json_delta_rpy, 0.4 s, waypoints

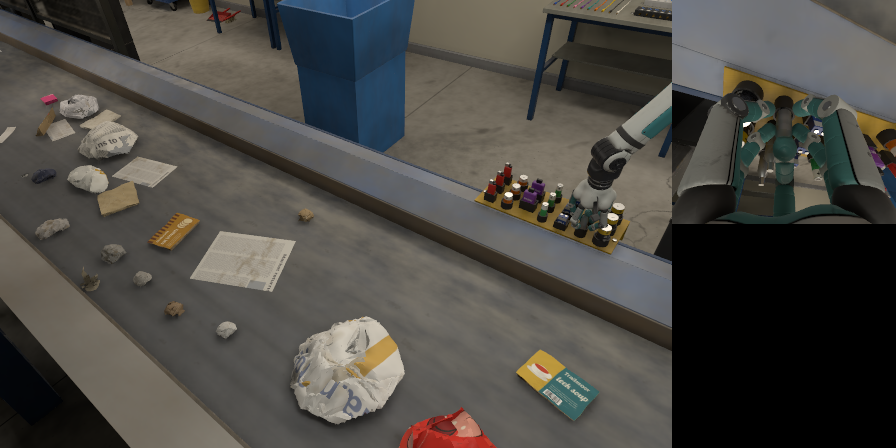R 257 -326 205, -14 -5 -99, -53 -84 12, 31, tips 0 -31 146, 29 -10 147, 11 15 148, 13 -17 93, -17 -6 148. Base. Camera 1475 -98 1189, -52 -54 -66, -66 74 -8

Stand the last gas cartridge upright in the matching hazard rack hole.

{"arm": {"position": {"x": 0.5, "y": 0.7, "z": -2.3}, "rotation": {"roll": -0.1, "pitch": -0.1, "yaw": 0.0}, "grip": 0.18, "thumb": {"thumb_x": 0.0, "thumb_y": 0.1, "thumb_z": -0.3}, "index": {"index_x": -0.1, "index_y": 0.1, "index_z": 0.0}, "middle": {"middle_x": -2.0, "middle_y": -1.7, "middle_z": -1.0}, "ring": {"ring_x": -0.2, "ring_y": -0.3, "ring_z": 0.4}, "little": {"little_x": 2.5, "little_y": 1.4, "little_z": -1.1}}}
